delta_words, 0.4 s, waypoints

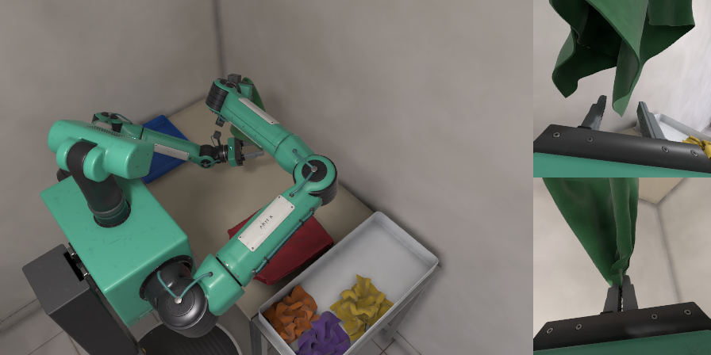R -78 916 1084, 23 50 83, -96 0 26, 3. L -27 1233 1105, 98 -18 7, 7 0 -100, 50. Base. Camera 1543, 0 79 61, 100 0 0

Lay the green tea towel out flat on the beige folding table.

R right 0 open 3 L right 0 tipaway 0 close 40 B500500500
